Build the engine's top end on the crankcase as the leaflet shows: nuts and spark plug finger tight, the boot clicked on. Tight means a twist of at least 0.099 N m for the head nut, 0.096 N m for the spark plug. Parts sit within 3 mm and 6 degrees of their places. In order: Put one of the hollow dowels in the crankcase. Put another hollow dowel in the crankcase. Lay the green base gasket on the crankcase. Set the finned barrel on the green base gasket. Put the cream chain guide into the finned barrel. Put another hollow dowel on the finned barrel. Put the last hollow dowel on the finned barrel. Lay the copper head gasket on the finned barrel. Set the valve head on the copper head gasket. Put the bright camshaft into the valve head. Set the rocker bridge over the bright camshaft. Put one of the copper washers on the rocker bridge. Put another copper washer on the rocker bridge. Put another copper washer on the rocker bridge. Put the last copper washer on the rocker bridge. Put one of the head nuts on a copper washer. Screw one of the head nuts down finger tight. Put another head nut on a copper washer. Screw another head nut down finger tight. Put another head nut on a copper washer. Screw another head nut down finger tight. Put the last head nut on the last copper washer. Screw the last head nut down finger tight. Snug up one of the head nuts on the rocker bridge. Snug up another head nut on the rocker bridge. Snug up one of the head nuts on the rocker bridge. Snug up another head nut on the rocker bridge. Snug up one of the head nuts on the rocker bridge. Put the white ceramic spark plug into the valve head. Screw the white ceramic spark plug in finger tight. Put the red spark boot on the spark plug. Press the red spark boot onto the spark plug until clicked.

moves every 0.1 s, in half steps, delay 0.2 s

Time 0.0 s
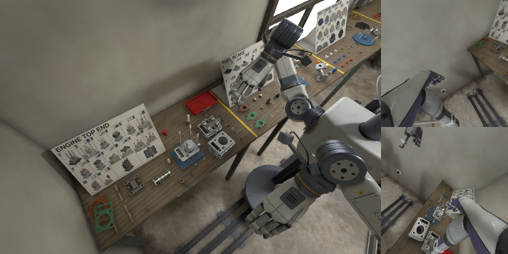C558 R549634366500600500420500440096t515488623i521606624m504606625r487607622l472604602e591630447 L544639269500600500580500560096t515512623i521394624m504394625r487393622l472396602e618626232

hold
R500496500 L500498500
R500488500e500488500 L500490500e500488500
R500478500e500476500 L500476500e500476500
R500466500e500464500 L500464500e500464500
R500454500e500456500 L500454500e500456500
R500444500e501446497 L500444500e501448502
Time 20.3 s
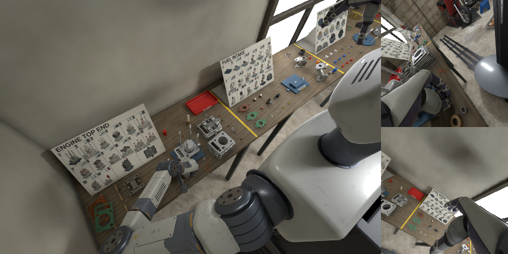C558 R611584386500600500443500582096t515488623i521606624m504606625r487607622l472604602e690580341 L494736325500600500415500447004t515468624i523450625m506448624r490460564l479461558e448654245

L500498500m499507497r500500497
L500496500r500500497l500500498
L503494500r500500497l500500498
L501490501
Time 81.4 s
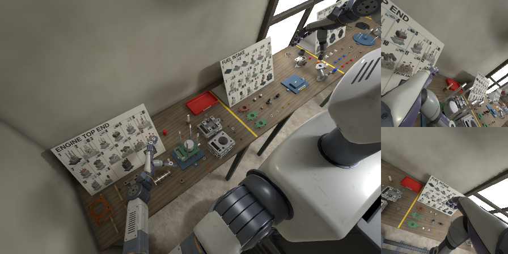C558 R607618408506599485457516589096t516483619i521613620m504614620r487616616l472610598e688593361 L468693338579521557558500419096t515536606i521370607m504370608r487369605l469375583e461655217

R457604525496504493500
R453602515496502493500e449640582
R450600506499500493500e443640568
R449598496500498492500e445616550
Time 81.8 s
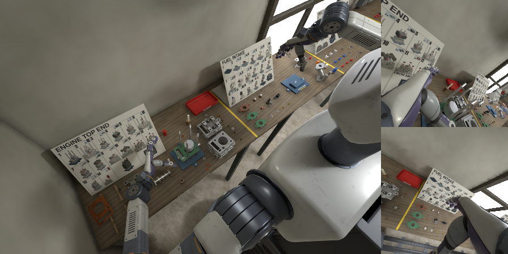C558 R600638414510598480461522589096t516479618i521615619m504615620r487616616l472610598e682604374 L468693338579521557558500419096t515536606i521370607m504370608r487369605l469375583e461655217

R447600488502498490500e445594538
R441598482500496492500e443588530
R433596479502494493500e439586526
R428590477504494496500e436582520
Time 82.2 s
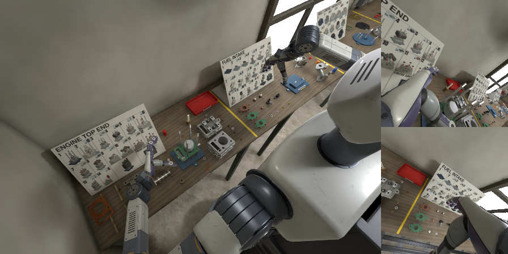C558 R592655414515597480462524589096t516479618i521615619m504615620r487616616l472610598e672627384 L468693338579521557558500419096t515536606i521370607m504370608r487369605l469375583e461655217

R424588470506492497500
R426580460506492500500
R425576450506490500500
R428570442507488502500
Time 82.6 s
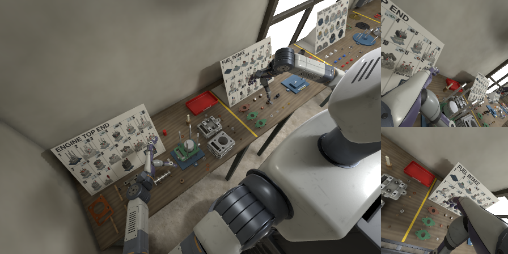C558 R577674409519597483458524588096t516479618i521615619m504615620r487616616l472610598e659643389 L468693338579521557558500419096t515536606i521370607m504370608r487369605l469375583e462655217

R426566435508486506500
R427558429508486509500
R425550425507486510500
R425542419508486511500
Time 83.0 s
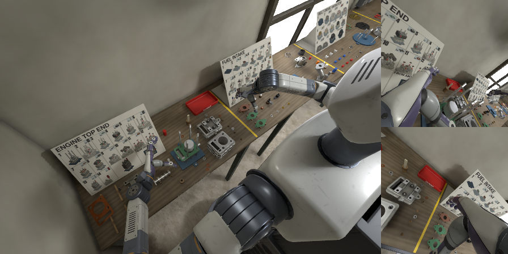C558 R563688398518598489451519585096t516479618i521615619m504615620r487616616l472610598e648656388 L468693338579521557558500419096t515536606i521370607m504370608r487369605l469375583e461655217

R428536414507486513500
R433528409507486516500e450548476
R437524408507486519500
R441532415505486517500
